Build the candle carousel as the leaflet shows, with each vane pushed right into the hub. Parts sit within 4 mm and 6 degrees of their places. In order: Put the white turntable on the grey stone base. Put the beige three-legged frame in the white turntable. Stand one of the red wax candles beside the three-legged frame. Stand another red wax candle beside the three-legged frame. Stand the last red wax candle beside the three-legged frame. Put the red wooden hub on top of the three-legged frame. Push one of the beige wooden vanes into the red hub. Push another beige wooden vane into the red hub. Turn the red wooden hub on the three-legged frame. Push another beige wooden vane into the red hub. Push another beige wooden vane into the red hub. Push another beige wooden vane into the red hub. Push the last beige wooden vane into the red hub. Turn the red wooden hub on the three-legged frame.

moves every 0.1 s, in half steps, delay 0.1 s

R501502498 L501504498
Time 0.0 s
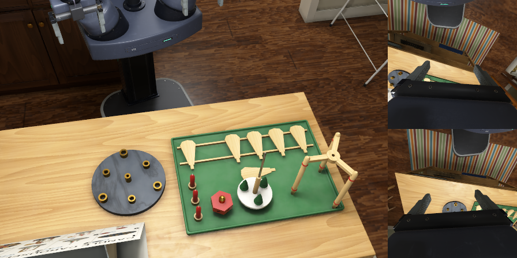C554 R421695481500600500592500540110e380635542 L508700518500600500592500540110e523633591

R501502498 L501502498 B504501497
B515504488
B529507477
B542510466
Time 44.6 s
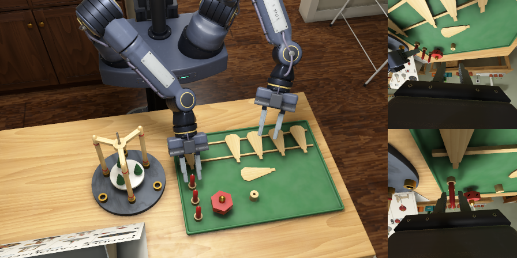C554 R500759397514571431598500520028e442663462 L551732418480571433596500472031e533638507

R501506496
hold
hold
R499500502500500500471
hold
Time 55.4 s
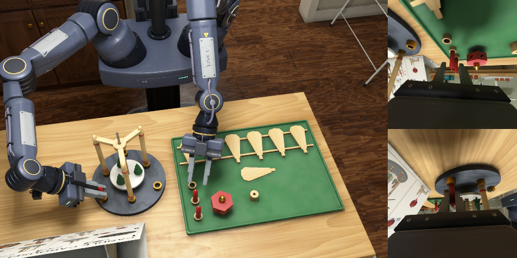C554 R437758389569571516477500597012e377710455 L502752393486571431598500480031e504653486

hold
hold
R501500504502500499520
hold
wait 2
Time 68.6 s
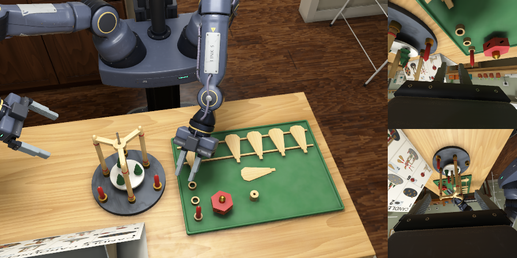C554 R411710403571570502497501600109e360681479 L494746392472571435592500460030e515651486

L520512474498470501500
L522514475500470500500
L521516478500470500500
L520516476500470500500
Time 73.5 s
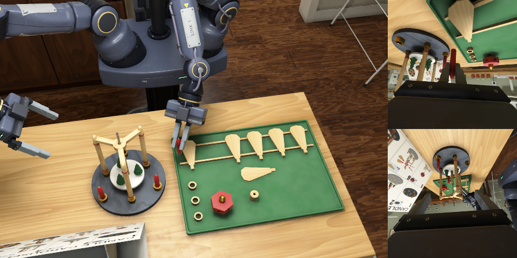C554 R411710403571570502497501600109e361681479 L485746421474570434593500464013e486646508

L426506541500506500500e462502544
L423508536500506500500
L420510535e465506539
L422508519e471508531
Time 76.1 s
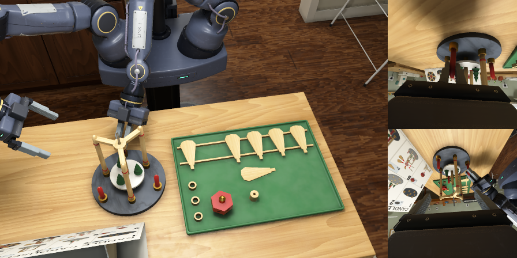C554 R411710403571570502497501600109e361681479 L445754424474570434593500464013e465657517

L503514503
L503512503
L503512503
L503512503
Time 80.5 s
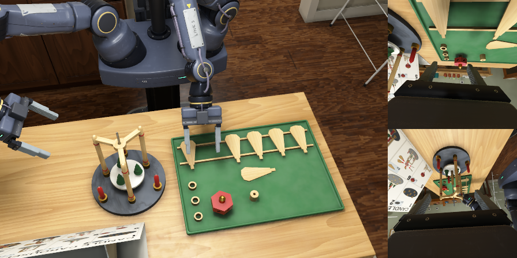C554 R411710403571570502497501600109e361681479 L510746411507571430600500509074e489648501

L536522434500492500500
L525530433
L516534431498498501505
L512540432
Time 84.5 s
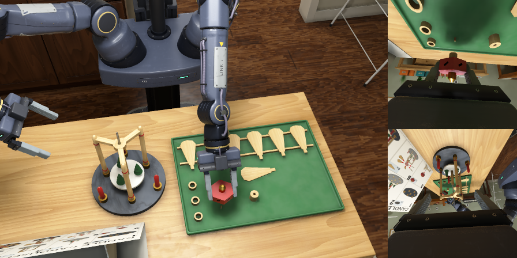C554 R411710403571570502497501600109e360681479 L518745381510571430599499513056e518653483

L475424523500514500500
L476426525501514502500
L476430525501512502500
L470432525500514500500
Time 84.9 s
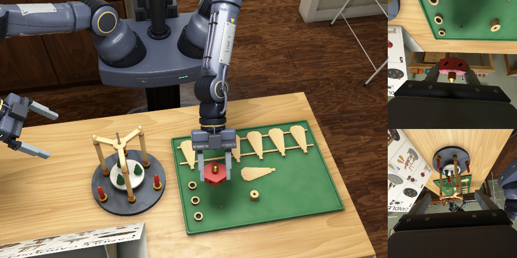C554 R411710403571570502497501600109e360681479 L512729386502571429600500503056e529645492

L455438523500518500500
L443446520500520500500
L437450520498522501500
L435454520498524501500
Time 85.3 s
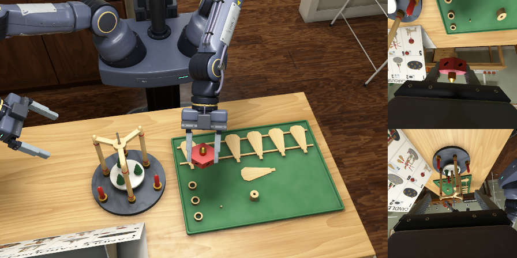C554 R411710403571570502497501600109e360681479 L502715390493571430599499490056e533642498

L433454521500524500500
L433454521501524502500
L433454521501524502500e516506498
L433456521500524500500
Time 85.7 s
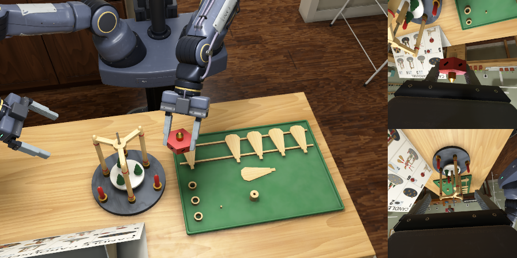C554 R411710403571570502497501600109e360681479 L487705394480571432596500472056e536642499

L433458521500524500500
L429462522498524501500
L426476518498520501500
L419490516501518502500
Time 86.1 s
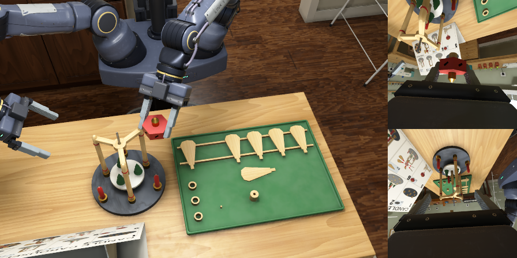C554 R411710403571570502497501600109e360681479 L472696398469570436590499456056e535643498

L419498514500518500500
L421500514500518500500
L437502511500516500500
L453508509499512502500
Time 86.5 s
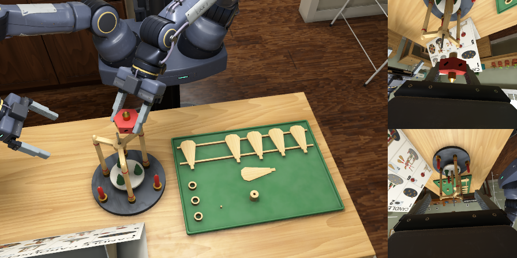C554 R411710403571570502497501600109e360681479 L454696400461571441583500445056e529646492

L475514507
L493514504
L501510504500500500500
hold
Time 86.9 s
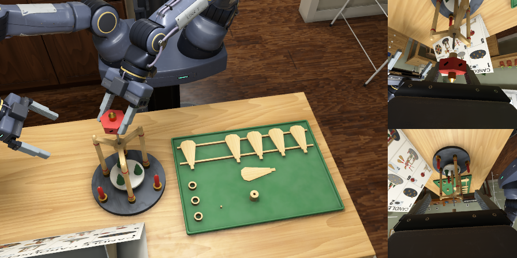C554 R411710403571570502497501600109e360681479 L449698401458570442581500441056e528646491

hold
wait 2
L503502503
L504504505
L502506506
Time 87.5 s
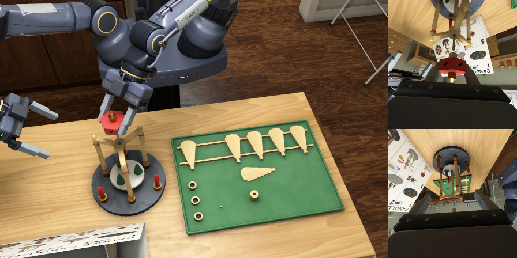C554 R411710403571570502497501600109e360681479 L450699401458570442581500441056e528646491

L502506506
L502508506
L503510503
L503510503
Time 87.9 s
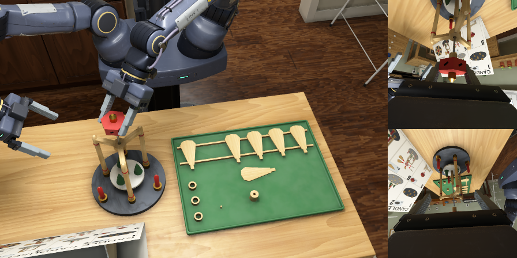C554 R411710403571570502497501600109e360681479 L450700402458570442581500441056e528646491

L503510503
L501510504
L501510502
L501510502
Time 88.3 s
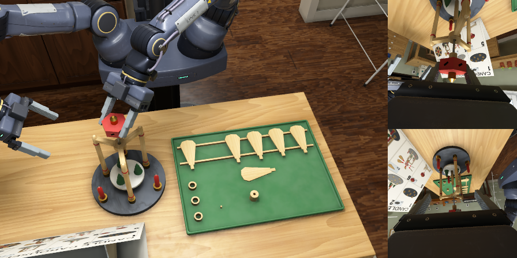C554 R411710403571570502497501600109e360681479 L449702402458570442581500441056e527646491

L503510503
L503510503
L503510503
L503510503
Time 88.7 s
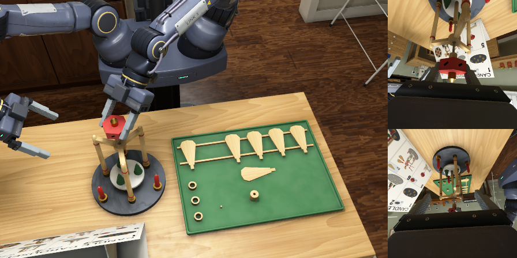C554 R411710403571570502497501600109e360681479 L450704402458570442581500441056e527647491

L503510503
L501510504
L501510502
L501510502
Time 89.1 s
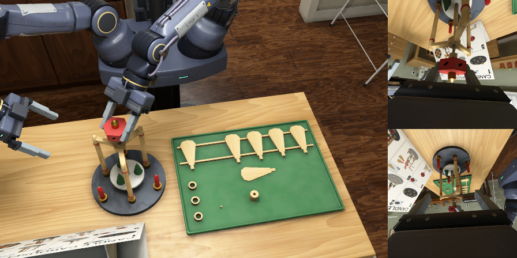C554 R411710403571570502497501600109e360681479 L449706402458570442581500441056e527647491

L503514503
L503500503500500500500
hold
hold
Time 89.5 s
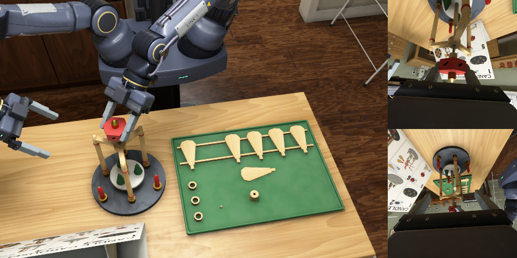C554 R411710403571570502497501600109e360681479 L450706402458570442581500441056e527647491

hold
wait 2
L503502503502500499500
hold
hold
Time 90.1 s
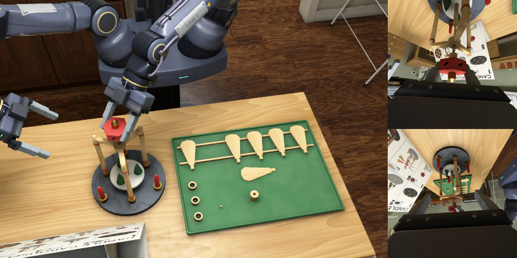C554 R411710403571570502497501600109e360681479 L450706402458571443581500441056e527647490

L502504501
L503508503
L503510503
L503514503
L501516502
hold
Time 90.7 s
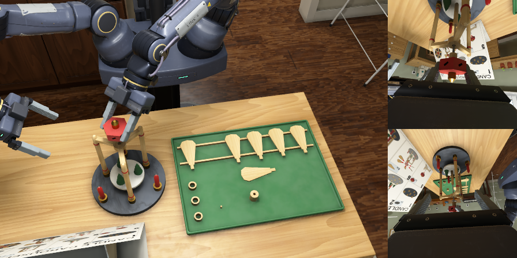C554 R411710403571570502497501600109e360681479 L450706402458570442581500441056e527647491

L502502501500500500500
hold
hold
hold
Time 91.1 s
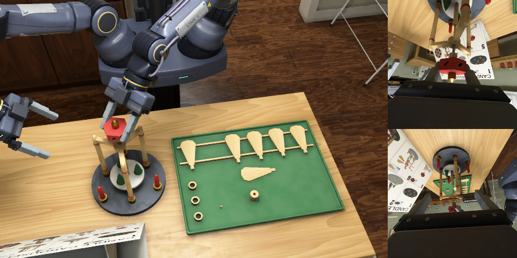C554 R411710403571570502497501600109e361681479 L450706401458570442581500441056e527647491

hold
L501502504
L501502504501500498518
hold
hold
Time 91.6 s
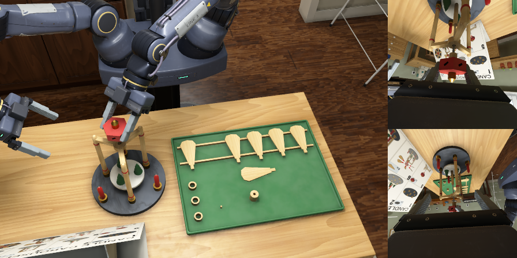C554 R411710403571570502497501600109e360681479 L450706402458571443581500441056e527647490

hold
hold
hold
hold
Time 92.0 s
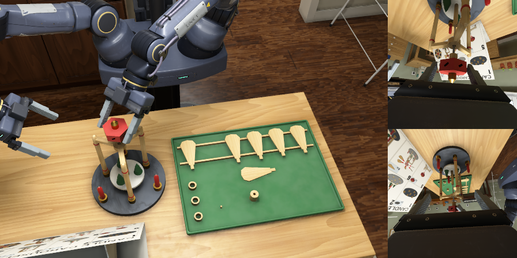C554 R411710403571570502497501600109e360681479 L450706402459571443581500441074e527647490

hold
hold
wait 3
L507492509
L511484516
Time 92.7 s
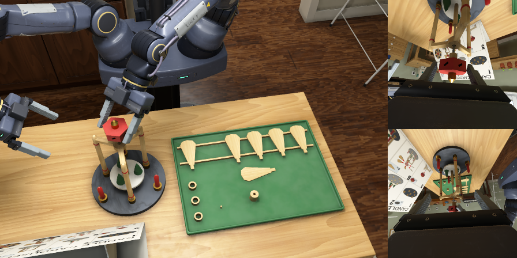C554 R411710403571570502497501600109e360681479 L450706402458571443581500441074e527647491

L520472526
L526466534
L533464543500498500500
L538472548502494499497
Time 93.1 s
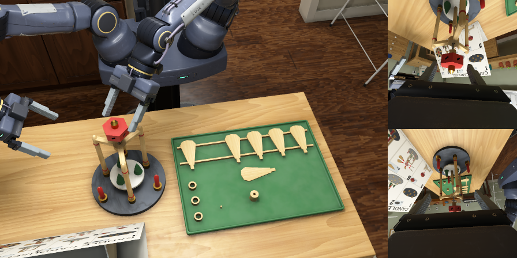C554 R411710403571570502497501600109e360681479 L455699409459570442581500442074e532642498

L547494551504486499507
L556514553504480499504
L559528556506478498500
L559534556505476496505
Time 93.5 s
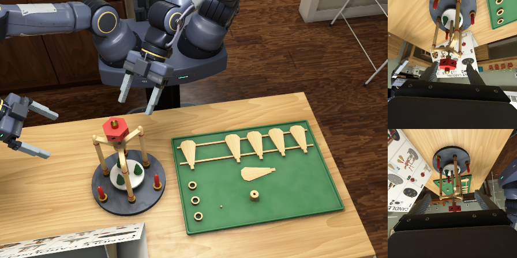C554 R411710403571570502497501600109e360681479 L466700419467572439588501453069e536637511

L559536556505476496500
L557534555505476496497
L556534551505476496500
L552538546506476498500
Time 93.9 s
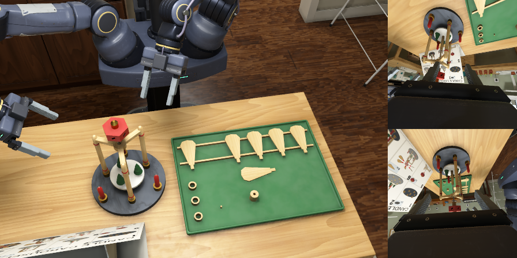C554 R411710403571570502497501600109e361681479 L478707431480575437595500469062e538633522

L546550531506476498500
L540564518506476498500
L532572504506478498500
L529576498504478501497
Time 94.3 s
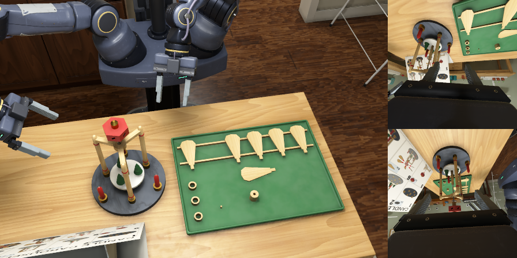C554 R411710403571570502497501600109e361681479 L487722434492578438599500488062e535633521

L529578498504478501500
L527580499504478501496
L524580497506478498506
L524584497506478498500e452518447
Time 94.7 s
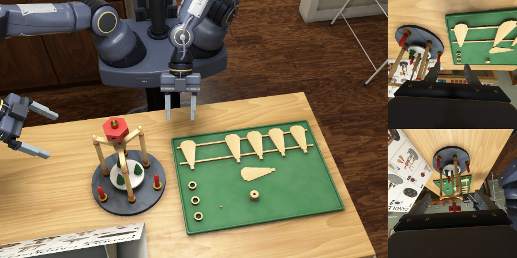C554 R411710403571570502497501600109e360681479 L492736433501580440600500503058e525635512

L524584495504480501500
L523582494502482501500
L518582491502488499500
L509578489500494500500
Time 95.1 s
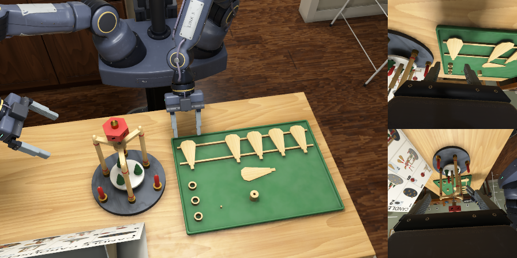C554 R411710403571570502497501600109e360681479 L496754431509582443599500515058e514641500

L506568490
L504556493
L503540495
L504524499
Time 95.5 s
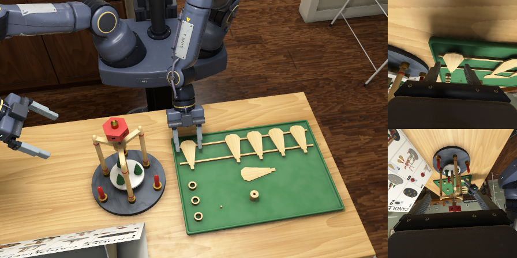C554 R411710403571570502497501600109e360681479 L497766429509582443599500516058e510648490

L502512501
hold
L501502502
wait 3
L502502501500500500460
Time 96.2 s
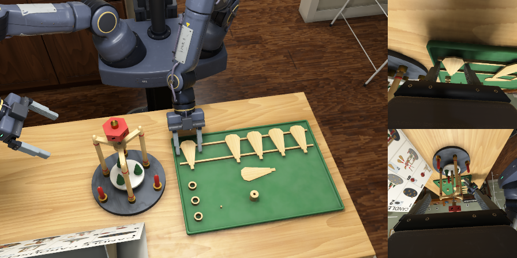C554 R411710403571570502497501600109e360681479 L497768429509582443599500516058e510649489

L502502501500500500460
L501502504500500500460
hold
L503502503500500500460
